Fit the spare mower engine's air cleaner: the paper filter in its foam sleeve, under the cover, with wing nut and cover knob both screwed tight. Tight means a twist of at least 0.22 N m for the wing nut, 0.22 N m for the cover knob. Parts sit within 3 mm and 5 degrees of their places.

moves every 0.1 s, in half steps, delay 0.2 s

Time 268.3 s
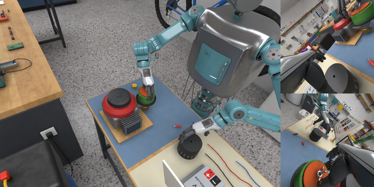C547 R516665410500600500524500403078t508500624i521593626m504593626e525647495 L567679353488599497595512528096t515521618i521385619m504384620e667646353

R526500479t507499500
R517500473t507502501
R507500469t507503501
R495500468t505505501
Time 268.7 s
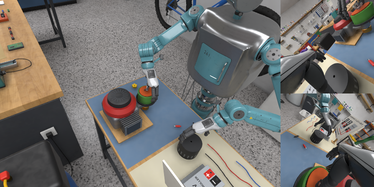C547 R520665407500600500524500403082t512496623i521593626m504593626e526647493 L567679353489599497595512528096t515521618i521385619m504384620e667646353

R487500470t503507501
R476500480t501508501
R470500489t498508501
R467500502t496507501
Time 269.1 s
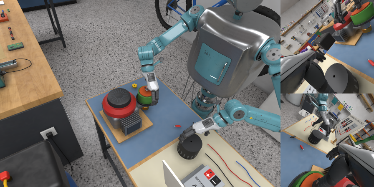C547 R519665402500600501524500403081t520497624i521593626m504593626e527645488 L567679353488599497595512528096t515521618i521385619m504384620e667646353

R467500511t494505500
R473500520t493502500
R481502528t491498499
R492502533t492495499
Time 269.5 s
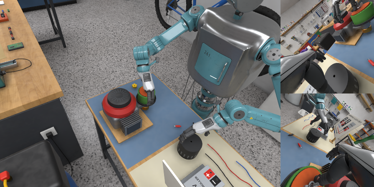C547 R513665403500600500524500403070t520508625i521593626m504593626e525643488 L567679353488599497595512528096t515521618i521385619m504384620e668646353

R502500533t494493499
R514500528t498491499
R524500520t501491500
R531500507t503492500
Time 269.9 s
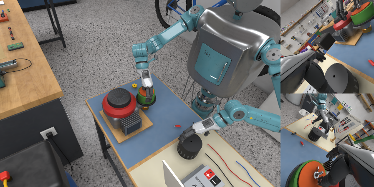C547 R513665408500600500524500403071t510507624i521593626m504593626e525645492 L567679353488599497595512528096t515521618i521385619m504384620e667646353

R531502499t504494500
R528500486t506497500
R520500476t507500500
R511500470
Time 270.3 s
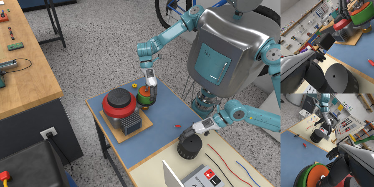C547 R519665409500600500524500403082t511496624i521593626m504593626e526648494 L567679353489599497595512528096t515521618i521385619m504384620e667646353

R503500470t506504501
R492500471t504505501
R482500473t502506501
R474500481t500508501
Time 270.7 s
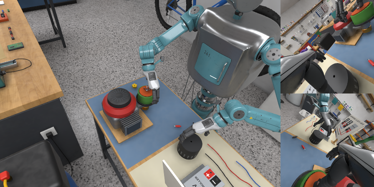C547 R521666404500600500524500403083t517495624i521593626m504593626e526647490 L567679353488599497595512528096t515521618i521385619m504384620e667646353

R469500491t497508501
R467500502t495507500
R468498513t493505500
R475498525t492502500
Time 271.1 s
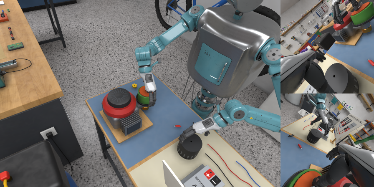C547 R516666401501600500524500403076t522502625i521593626m504593626e526644486 L567679353488599497595512528096t515521618i521385619m504384620e667646353

R486500532t492498500
R498502534t493495500
R506502534t495493499
R516502528t498492499
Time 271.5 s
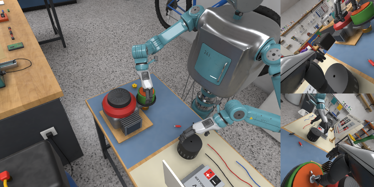C547 R512665405500600500524500403069t514509625i521593626m504593626e525644489 L567679353488599497595512528096t515521618i521385619m504384620e667646353

R524502518t502492499
R530502505t504493499
R529500499t505494500
R519500496t506496500
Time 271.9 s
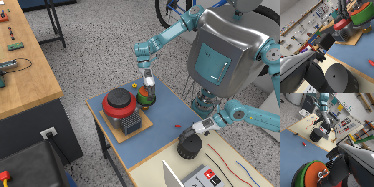C547 R517666410500600500524500403077t509501624i521593626m504593626e525647495 L567679353488599497595512528096t515521618i521385619m504384620e667646353

R509500498t507499501
Rt506502501
Rt506503501
Rt505504501
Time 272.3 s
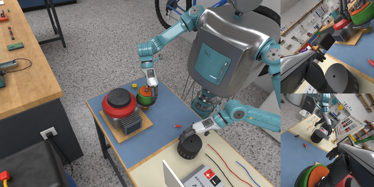C547 R519666409500600500524500403082t513496624i521593626m504593626e526648494 L567679353488599497595512528096t515521618i521385619m504384620e667646353

Rt504505501
Rt504505501
Rt503505500
R500500502500498500500t503505500
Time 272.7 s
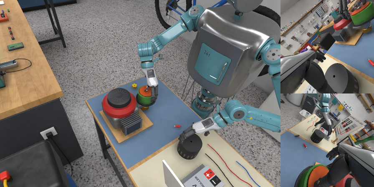C547 R519666409500600500524500403080t516498624i521593626m504593626e526648494 L567679353488599497595512528096t515521618i521385619m504384620e667646353

R496498507500492500500t502505500
R493496513500484500500t499501501i500496500m500496500
R490494518500478500500t498499500i500491500m500490499
R489496522500472500500i500489500m500489500
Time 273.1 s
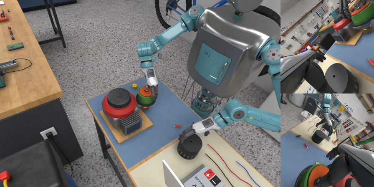C547 R519665411500600500530500405075t518502624i521592626m504592626e525647495 L567679353488599497595512528096t515521618i521385619m504384620e667646353

R486496523500470500500i501489500m500488500
R487498521500472500500t499499500i501489500m500488500
R488498518500480500500i500488500m500488500
R491498512500488500500i500487500m500487500
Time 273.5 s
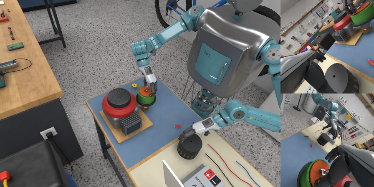C547 R516664415500600500547500412064t516501624i521580626m504580626e524645495 L567679353488599497595512528096t515521618i521385619m504384620e667646353

R497498505500494500500i500487500m500488500
Rt500507500i500497499m500499499
Rt500501500i500498500m500498500
R500500500t500506500i500497500m500497500
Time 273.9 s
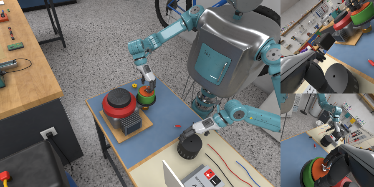C547 R515664417500600500554500416050t515500624i521564626m504564626e523644496 L567679353488599497595512528096t515521618i521385619m504384620e667646353

Rt500509500
Rt500513500
Rt500513500
Rt500514500
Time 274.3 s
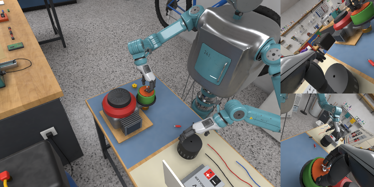C547 R515664417500600500554500416036t515511625i521561626m504562625e523644496 L567679353488599497595512528096t515521618i521385619m504384620e667646353

R500504500t500514500
R498504500500514500500t500514500
R498504500500546500500t500509498i500494498m500497499
R500500498500576500500t500502500i500499500m500499500
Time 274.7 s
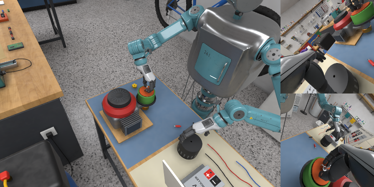C547 R515665417500600500551500414020t515527625i521561626m504561625e523644496 L567679353488599497595512528096t515521618i521385619m504384620e667646353

R502500499500590500500t500501500
R502500499500592500500t500508498i499497499m500498499
R501500496500592500500t502518494i499490496m500494497e521530499
R499502498500592500500t502521492i499487494m500492496e525528481
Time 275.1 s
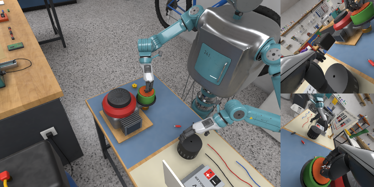C547 R515665416500600500503500400015t515530624i521559625m504561626e524649501 L567679353488599497595512528096t515521618i521385619m504384620e667646353

R499500498498592500500t502513496i500493498m500493497
R497500497500592500500i500495498m501493497
R495500497500592500500m501492497e521502447
R495500497500590500500t504513496e503482451
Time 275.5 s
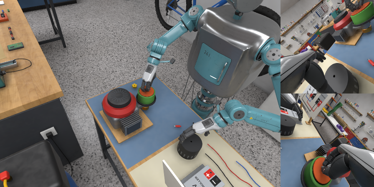C547 R515665416500600500435500424005t514537623i521552623m504562625e530655496 L567679353488599497595512528096t515521618i521385619m504384620e667646353

R496500499500580500500m500489497e489466458
R496502499500570500500t507513496i500499500m499491497e477448466
R498502500500568500500t507511497e451400474
R496502501502572499500t509510497e441360471
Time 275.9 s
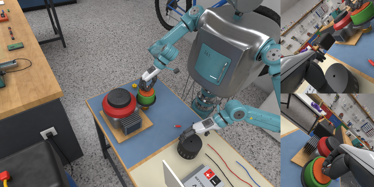C547 R515665415500600499404500471006t510535623i521549621m506563626e529649487 L567679353488599497595512528096t515521618i521385619m504384620e667646353

R492502506502572499500t511508498i500501501m499490496e459364465
R494502509502550499500t513508498i500502501e484418473
Rt508510498m498491497e496470489
Rt508510498
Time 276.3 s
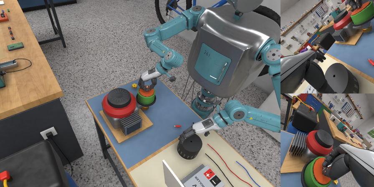C547 R514665414499600499401499511009t508534623i521550622m506564626e521628483 L567680352489599497595512528096t515521618i521385619m504384620e667646353

Ri500501500
Rt509509498
R500502508502486499500t509508499i500502501m499493498e490488514
R500502510502458499500t509503500i500506502m499496498e476474540
R500502510502442499500t508498501i500510502m499500499e473476553
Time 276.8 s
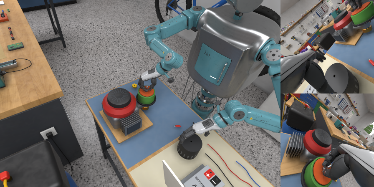C547 R513664414499600499401499515010t507533623i521552623m506563627e520624481 L567679352488599497595512528096t515521618i521385619m504384620e667646353

R501500506500448498500t506497501i500510502m499502499
R501490504500464498500t504497500i500507501m499502499
R504476501500482498500m499501499
R504464499500488498500t501496500i500505500m498504499
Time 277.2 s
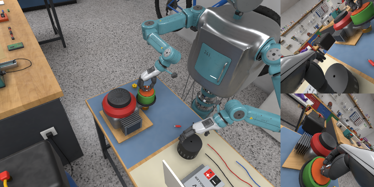C547 R513664416499600500402499479018t515530624i521562625m505564626e515619491 L567679353488599497595512528096t515521618i521385619m504384620e667646353

R504462499500482498500t500491500i500509500m499509500
R502466500500480500500t499491500i500510500m500509500
R500474500500484500500
R500484498500464500500
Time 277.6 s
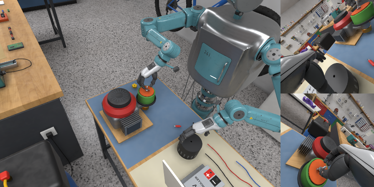C547 R514658416500600500405500469027t516526624i521568626m504568625e515617493 L567679353488599497595512528096t515521618i521385619m504384620e667646353

R500492498500428498500e484492560
R500496502500424500500t500499500e485494562
R500498502498456500500
hold
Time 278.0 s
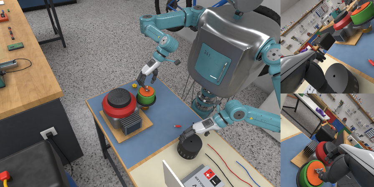C547 R514655415500600501418500443040t515520624i521575626m504574625e513615499 L567679353488599497595512528096t515521618i521385619m504384620e668646353

hold
hold
hold
hold
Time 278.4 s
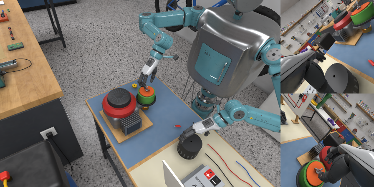C547 R514654415500600500430500428040t515519624i521575626m504574625e512614504 L567679353488599497595512528096t515521618i521385619m504384620e668646353

hold
R491498519500498500500t500494500i500505500m500506500 L500518498
R482500541500494500500i500506500 L500536498
R472520565500492500500 L502548500
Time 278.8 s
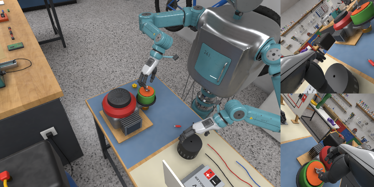C547 R513654417500600500430500428042t515519624i521575626m504575625e511615505 L567680352488599497595512528096t515521618i521385619m504384620e668646353

R466548582500490500500 L502550499
R469564587500488500500 L500548498
R473570586500488500500 L500540498t500498501i500502502m500504502
R474570582500488500500e519512593 L500526500t500496503i500505503m500506503
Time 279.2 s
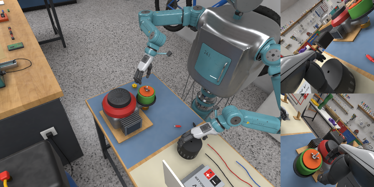C547 R508660430500600500435500424052t515514624i521580626m504580625e511617518 L567689352489599497595512528096t515521618i521385619m504384620e669649355

R470570581500490500500 Li500506503
R468572583500490498500 L498502501i500503501m500505503
R465574584502488499500 Lt500499500m500504502
R466574580500488500500 Lm500505502
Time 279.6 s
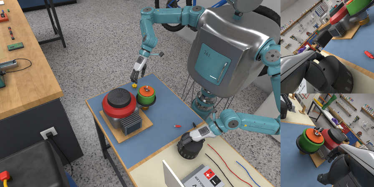C547 R502675447500600499441499419052t515514624i521580626m504580625e515621538 L567694352488599497595512528096t515519620i521389621m504390623e669651356

R471572571500490500500 Lm500505501
R483566547500494500500 Li500499500
R491556519 Lm500505500
R498534501 Lm500505500
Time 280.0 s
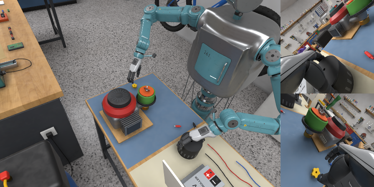C547 R496692464500600500448500415052t515514624i521580626m504580625e522623553 L567694352488599497595512528096t515518620i521389621m504396625e669651356

Lm499500500
R500500500 Lt500494502i500505502m500501500
Lt500488504i500509503m500503501
Lt500484504i500512504m500506501
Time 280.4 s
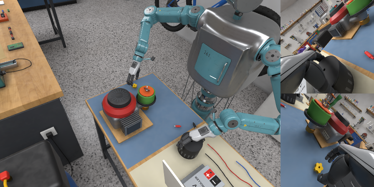C547 R496696464500600500448500415052t515514624i521580626m504580625e522624552 L567694352488599497595512528096t515517620i521389621m504397625e669651356

Lm500507501
Li499510503m500508500
Lt500491502m500509500
hold
hold
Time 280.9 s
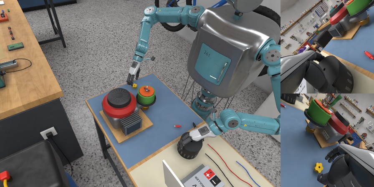C547 R496696464500600500448500415052t515514624i521580626m504580625e522624552 L567693352488599497595512528096t515511622i521392622m504398625e669651356

L500490500
L498474501
L485450513500504500500
R500500500 L473436528500510500500
L458432547500514500500
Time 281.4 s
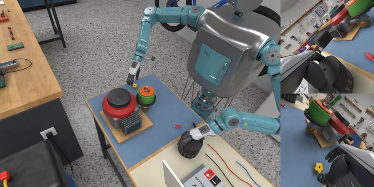C547 R496696464500600500448500415052t515514624i521580626m504580625e522624552 L566689353488599497595512527096t515511622i521392622m504398625e667650355

L450436562500516500500
L445436567500518500500
L445436565500518500500t498491502
L443436565500518500500
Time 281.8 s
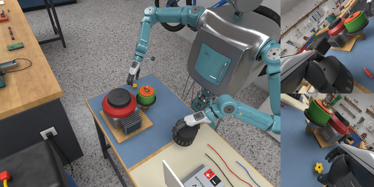C547 R496696464500600500448500415052t515514624i521580626m504580625e522624552 L558677363488599498598512518096t516511622i521392622m504398625e658650354

L443436567500518500500e411482503
L442436568500518500500
L442434568500518500500
L442436570502518500500
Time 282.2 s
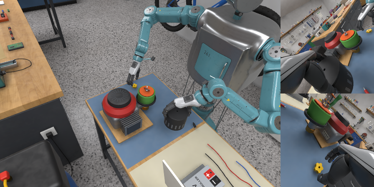C547 R496696464500600500448500415052t515514624i521580626m504580625e522624552 L545662379488599499599512503096t514512622i521392623m504398625e636647355

L442436568501518502500
L444440569500518502500
L445440567500518500500
L444440569500518500500
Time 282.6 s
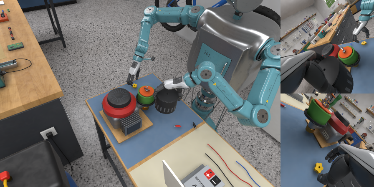C547 R496696464500600500448500415052t515514624i521580626m504580625e522624552 L534650392488599501599512492096t514512622i521392623m504398625e621643359

L442442568500518500500
L440448570500518502500
L439460568501518502500
L452504554501518502500
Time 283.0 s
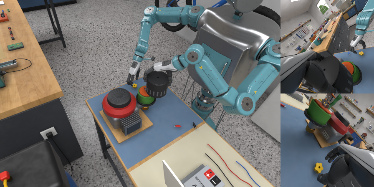C547 R496696464500600500448500415052t515514624i521580626m504580625e522624552 L521637408489599503597511478096t514512622i521392623m504398625e601632369

L471546536500516502500
L488566516500514502500
L497562505500510500500t500492502m501509501
L500554502
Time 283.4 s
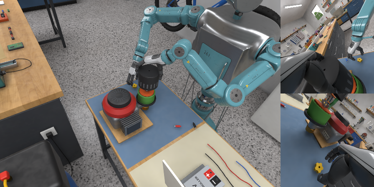C547 R496696464500600500448500415052t515514624i521580626m504580625e522624552 L514643416489599504593512466096t514511622i521392623m504398625e597633375

L499542504
L501524502
L502508500
hold
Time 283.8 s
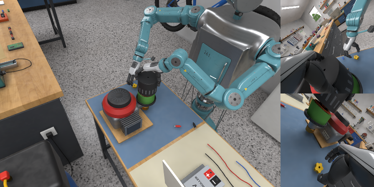C547 R496696464500600500448500415052t515514624i521580626m504580625e522624552 L514652417489599504593512464096t515512622i521393623m504399626e599637376

hold
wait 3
L500516500501500502500
L500532500503500503500
L500540500503500503500
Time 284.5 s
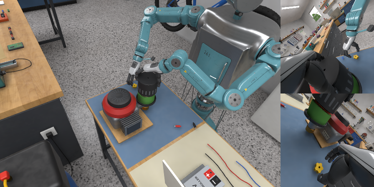C547 R496696464500600500448500415052t515514624i521580626m504580625e522624552 L514652417489599504593512465096t515512622i521393623m504399626e600639375

L499540498
L499534498
L499528498
L500520498
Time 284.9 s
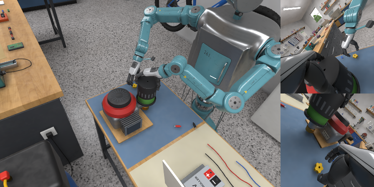C547 R496696464500600500448500415052t515514624i521580626m504580625e522624552 L514660417487599506593514465096t515512622i521393623m504399626e602644376

L500516498
L500516500
L500518500
L502518500
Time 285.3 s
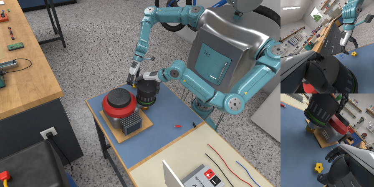C547 R496696464500600500448500415052t515514624i521580626m504580625e522624552 L513665416487599506593514465096t515512622i521393623m504399626e603646376

L502514500
L500508500
hold
hold
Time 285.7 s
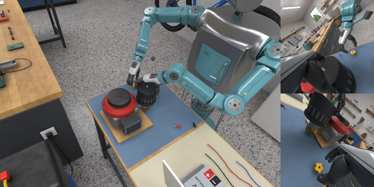C547 R496696464500600500448500415052t515514624i521580626m504580625e522624552 L514668416487599506593514465096t515512622i521393623m504399626e604647376

Lt500494501i500506502m500507500
Lt500498501i500502501m500502501
L502498500t500501500i500499500m500499500
Lt500502499i500499499m500499500
Lt500501499i500499499m500498500
Lt500502499i500499499m500498500
Lt500506497i500494496m500493497
Lm500489494
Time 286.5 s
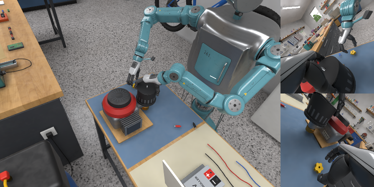C547 R496696464500600500448500415052t515514624i521580626m504580625e522624552 L514668416487599506593514465096t515514621i521390621m504396626e604647376

Li500497498
Lt500502499
hold
R502506499 L498488500i500500501
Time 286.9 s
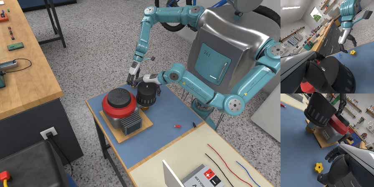C547 R496696464500600500448500415052t515514624i521580626m504580625e522624552 L514668416487599506593514465096t515520618i521385618m504385621e604647376

R507518496 L498466501
R510528494 L505446495
R505530497 L521436480
R502528500 L542444463499498498500
